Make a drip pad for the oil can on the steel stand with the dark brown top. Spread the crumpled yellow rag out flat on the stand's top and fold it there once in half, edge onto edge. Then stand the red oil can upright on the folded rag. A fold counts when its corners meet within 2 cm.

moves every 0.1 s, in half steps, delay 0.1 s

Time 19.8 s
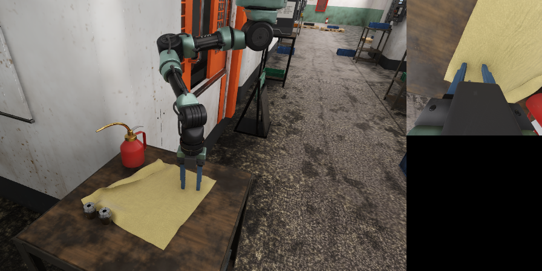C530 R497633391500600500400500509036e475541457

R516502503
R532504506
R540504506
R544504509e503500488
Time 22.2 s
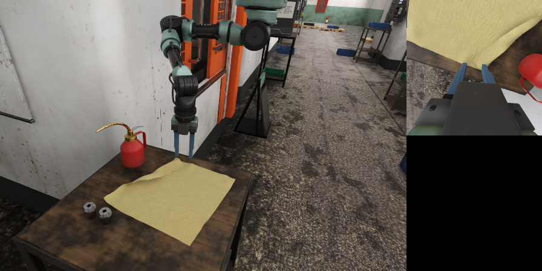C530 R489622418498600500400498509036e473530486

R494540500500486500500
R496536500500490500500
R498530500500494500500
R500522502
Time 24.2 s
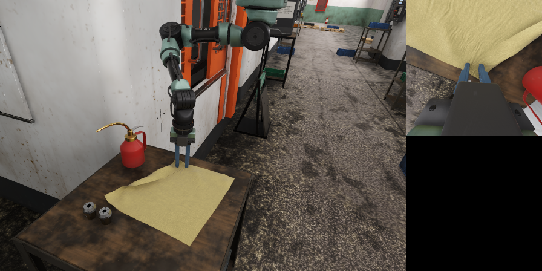C530 R488633418498600500400498498020e473535484

R502502500500502500497
R500502500500502498497
R502502500500500498497
R502502500500500500497
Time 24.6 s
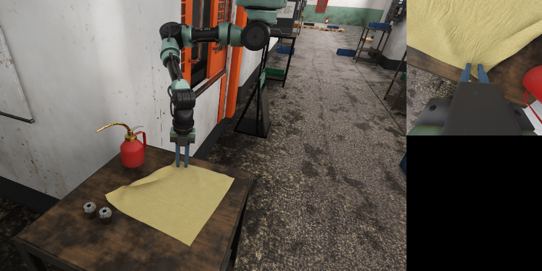C530 R488633418499600500400499499015e473535484

R502502500500500500497
R502502500500500500497
R502502500500500498497
hold
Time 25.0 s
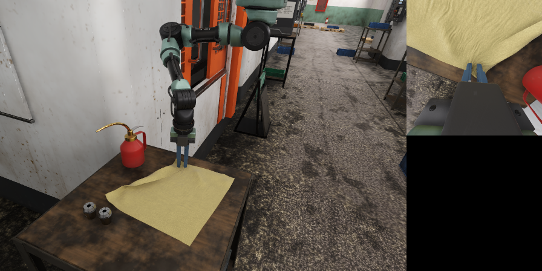C530 R488633418498600500400498498010e473535484

R500502500500500500497
hold
R502502500500500500497
hold
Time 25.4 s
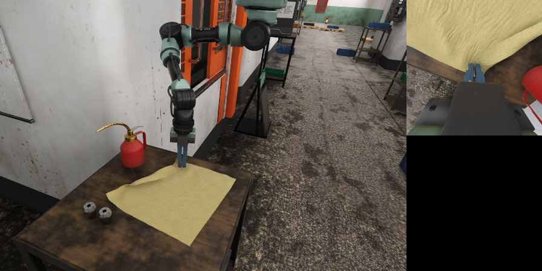C530 R488633418498600500400498498002e473535484

hold
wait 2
R496482508500516498506
R487464515500532496500
R479460521500544498500
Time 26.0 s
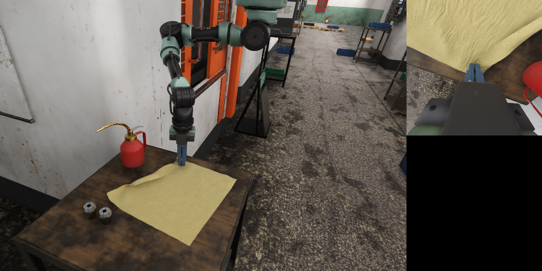C530 R487630419499600500400499507002e473535485

R476466525500552498500e508482533
R472476526500560498500e510488537
R468486528500564500500e510492533
R470498528502564502500e508500525
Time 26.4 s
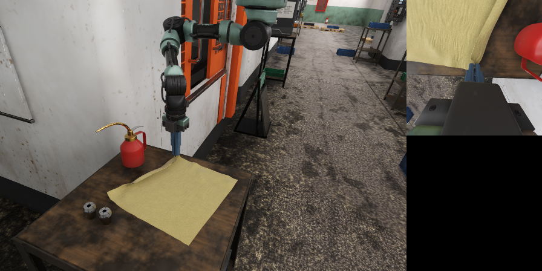C530 R481623425500600500412500547002e475531493

R474504526504564502500
R476514525506566502500
R481520523508564504500
R485520519506552504500
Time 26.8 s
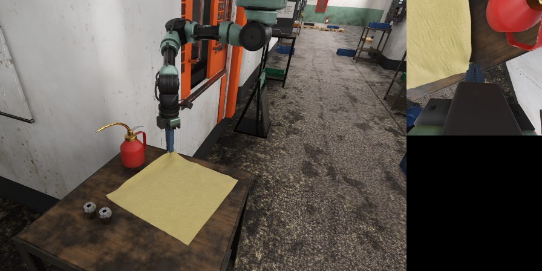C530 R475625430499600503445497584002e477533498

R487520515506540504500
R491522511504526504500
R495524510504514502500
R498516506
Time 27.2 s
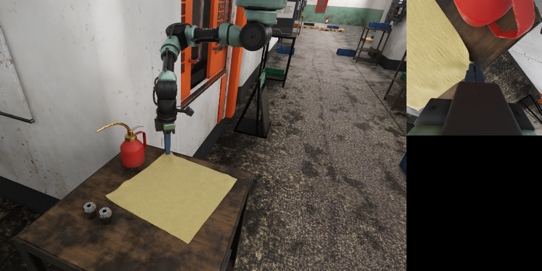C530 R473630434498600507470492595002e477537498

hold
hold
R504472496494484498500
R509444491490466495500e505462520
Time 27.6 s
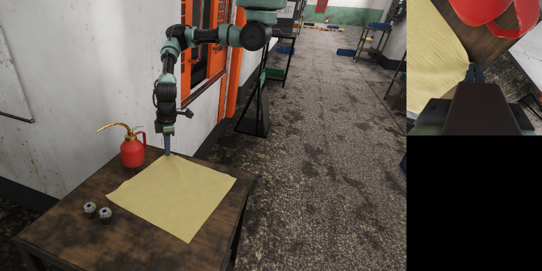C530 R473631434498600508469492595002e477538498

R517428479490458495500e501450512
R526420464492454496500
R535422450494456498500
R544430443498458498500
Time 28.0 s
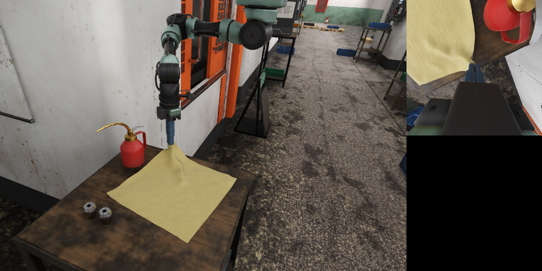C530 R477614428499600500440499580002e477528500

R558444441500460498500e482470441
R570458442500462500500
R578474445500462502500
R583490451500460502500
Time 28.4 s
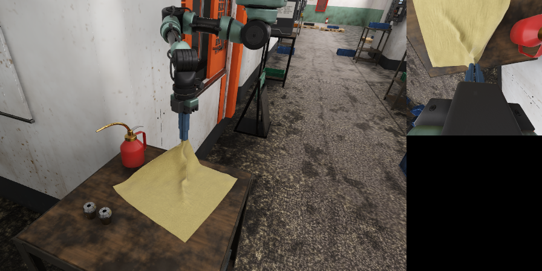C530 R491602415499600500419499558002e474522488

R587506455500458506500e489502419
R588522463499456510500e496506406
R582540471499454516500e502516400
R574554477499452520500e513526391
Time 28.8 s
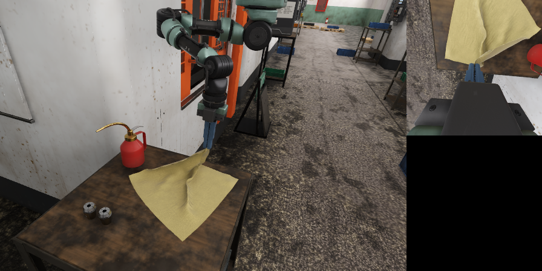C530 R511605406493600499404493528002e472523469

R565564482500450524500e523526381
R555568487502448526500
R539560492504454526500
R524550496504466524500
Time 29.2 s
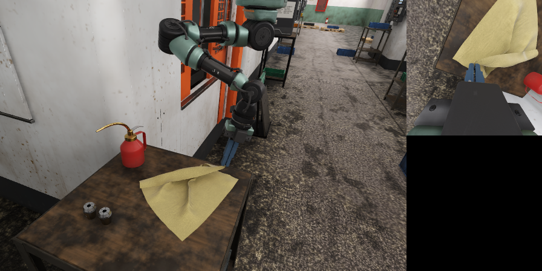C530 R524620403475597494404475490002e478529443

R514540497500480524500
R508530499497492524500
R504516498497498514500
R500506500
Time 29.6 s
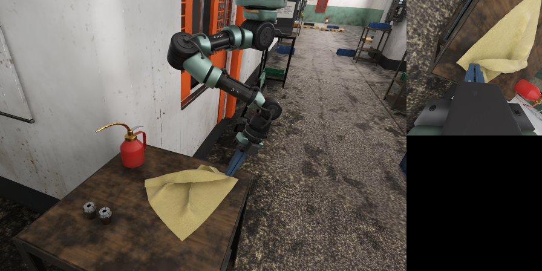C530 R527628402459591489412458478002e487536428

hold
hold
hold
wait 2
R504502500500500504500
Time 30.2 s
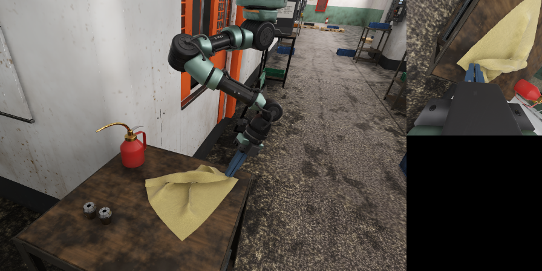C530 R527628402459591489412458478002e488537427

R508506502500500506500
R512510503500500506500
R510508501498500506500
R506504500498500504500
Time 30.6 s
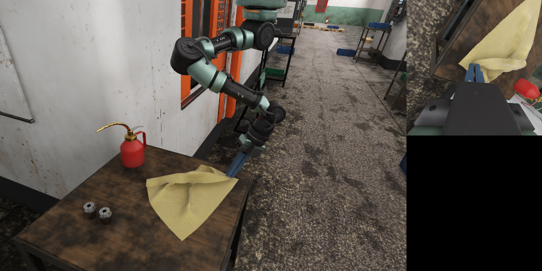C530 R528629403456589489413455478002e490539424

hold
hold
hold
R500498500500500500534
R500492500
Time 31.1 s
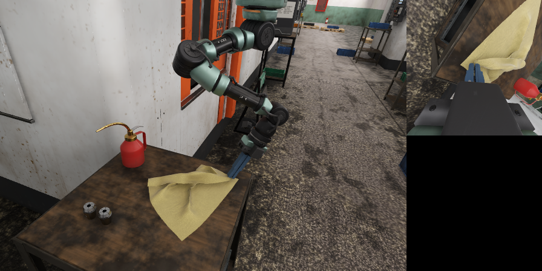C530 R529630403455588488414453479002e492541423

R506476502
R506460502502498500500
R486450499510484495500e477448521
R460450496519468489500e457418547
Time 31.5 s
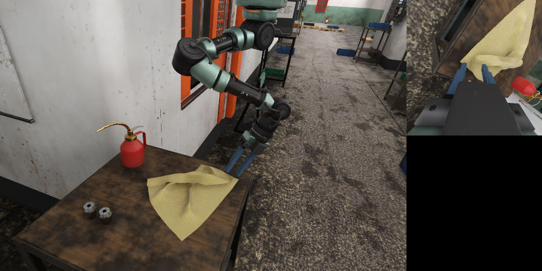C530 R530624403455588489414453478036e491538423

R432462492525452484500e445406583
R415476489529440480500e452406599
R411482486527438480500e468414594
R415484487523440479500
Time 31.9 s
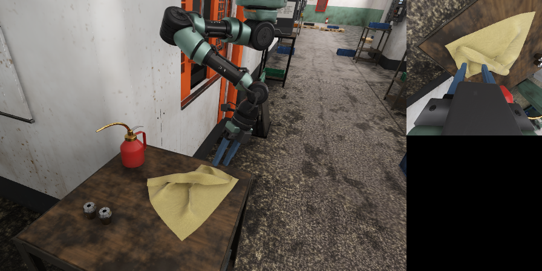C530 R516616401468595492424470443036e480518439

R419484487519442479500
R421484487515442481500
R421486489513440481500
R415492487511440479500
